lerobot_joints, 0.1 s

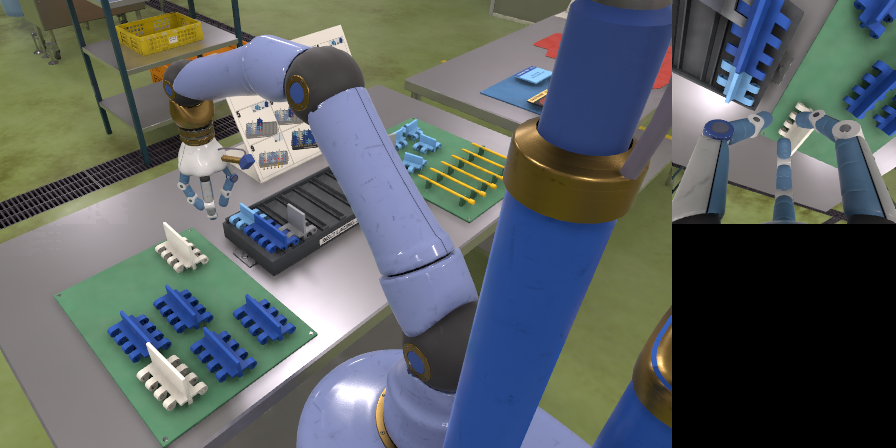R joints 10 42 14 71 -11 69 -84, 621 -19 126, 0 -2 -100, 1 100 -2, 31, tips 0 -24 147, 20 12 146, -20 12 146. Torso joints 530. Base. Camera -131 369 725, 56 -54 -62, -69 -72 0
{"j1.pos": 9.8, "j2.pos": 41.6, "j3.pos": 14.1, "j4.pos": 71.1, "j5.pos": -10.9, "j6.pos": 68.6, "j7.pos": -84.5, "grip.pos": 22, "thumb_x.pos": 0.0, "thumb_y.pos": -23.7, "thumb_z.pos": 146.7, "index_x.pos": 20.1, "index_y.pos": 12.1, "index_z.pos": 146.2, "middle_x.pos": -20.4, "middle_y.pos": 11.9, "middle_z.pos": 146.5, "t1.pos": 530.0, "forward.pos": 0.0, "left.pos": 0.0, "turn_left.pos": 0.0}

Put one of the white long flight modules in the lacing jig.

{"j1.pos": 5.4, "j2.pos": 47.1, "j3.pos": 14.3, "j4.pos": 61.1, "j5.pos": -11.1, "j6.pos": 73.0, "j7.pos": -81.6, "grip.pos": 22, "thumb_x.pos": 0.0, "thumb_y.pos": -23.2, "thumb_z.pos": 146.7, "index_x.pos": 19.7, "index_y.pos": 12.1, "index_z.pos": 146.1, "middle_x.pos": -20.5, "middle_y.pos": 12.0, "middle_z.pos": 146.4, "t1.pos": 530.0, "forward.pos": 0.0, "left.pos": 0.1, "turn_left.pos": 0.0}
